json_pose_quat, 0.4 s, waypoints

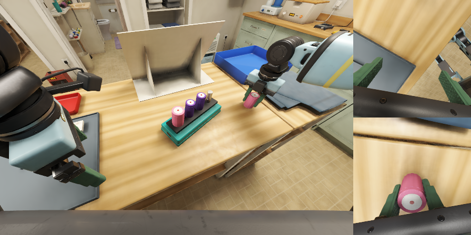R 602 -329 28, 1 0 -100, -75 -67 -1, 39. L 307 185 146, 0 0 -100, -75 -66 0, 110. Base. Head 0 51. Camera 215 0 385, 63 0 -77, 0 -100 0
{"right": {"position": [0.602, -0.329, 0.028], "rotation": [0.002, -0.913, 0.409, -0.002], "gripper": 0.039}, "left": {"position": [0.307, 0.185, 0.146], "rotation": [0.000, -0.912, 0.410, 0.002], "gripper": 0.110}, "base": [0.000, 0.000, 0.000], "head": [0.000, 0.885]}

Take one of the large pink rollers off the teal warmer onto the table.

{"right": {"rotation": [0.002, -0.912, 0.411, -0.002], "gripper": 0.056}, "left": {"position": [0.307, 0.184, 0.147]}}
